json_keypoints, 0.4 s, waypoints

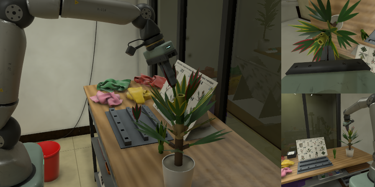R 581 -81 389, 34 -28 -90, -24 90 -37, 2. Base. Camera 230 -918 703, 26 89 -37, 96 -29 -2
{"arm": {"points": [539.6, -46.6, 496.3, 583.2, -90.4, 392.8, 578.1, -70.9, 384.7]}, "base": [0.0, 0.0, 0.000]}

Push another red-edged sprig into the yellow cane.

{"arm": {"points": [540.2, -50.2, 488.2, 583.6, -93.2, 384.5, 578.9, -75.3, 377.0]}, "base": [0.0, -0.2, 0.000]}
